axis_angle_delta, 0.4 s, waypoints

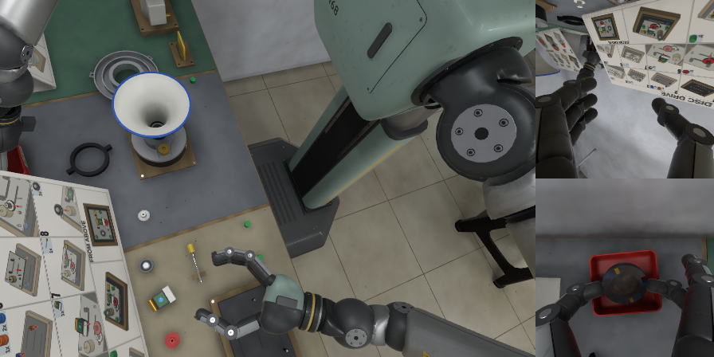R 758 -110 48, 50 3 -87, 8 -100 0, 49, tips 0 -34 132, 23 78 145, 0 32 132, -23 87 141. L 429 282 176, 81 -57 -12, 57 82 3, 71, tips 0 45 145, 23 -43 147, 0 -44 147, -23 -44 147. Base. Camera 466 295 766, -30 -26 -92, -91 35 20

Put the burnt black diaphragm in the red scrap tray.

right position: -0.1 0.2 -1.1; rotation: 0.05 -0.37 0.93 0.9; gripper: 3.4; thumb: 0.0 0.5 -0.1; index: 0.0 0.0 0.0; middle: 0.0 -0.8 -0.2; ring: 0.0 0.0 0.0
left position: 0.0 0.0 0.0; rotation: -0.08 0.99 -0.15 0.1; gripper: 7.2; thumb: 0.0 0.0 0.0; index: 0.0 0.0 0.0; middle: 0.0 0.0 0.0; ring: 0.0 0.0 0.0
base: 0.0 0.0 0.0
